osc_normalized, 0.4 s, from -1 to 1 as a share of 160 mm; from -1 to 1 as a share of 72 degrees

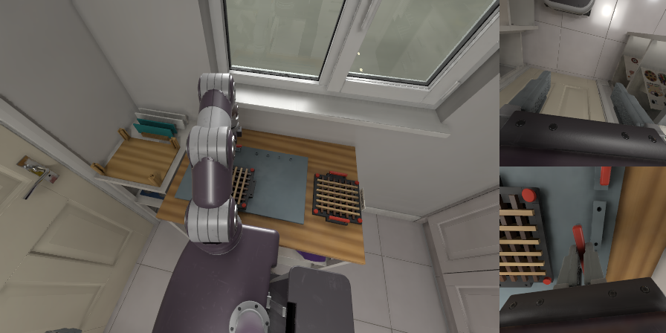R 140 -648 94, 0 -1 -100, 17 -98 1, 11. L 383 157 204, 0 0 -100, 0 100 0, 94. Base. Head -80 58. Camera -46 -71 854, 9 -52 -85, -98 -18 0

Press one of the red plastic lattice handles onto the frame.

[-0.333, 0.486, 0.024, 0.001, 0.000, 0.456, 0.99, 0.000, 0.000, 0.000, 0.000, 0.000, 0.000, -1.00, 0.000, 0.000, 0.000, 0.000, 0.000]
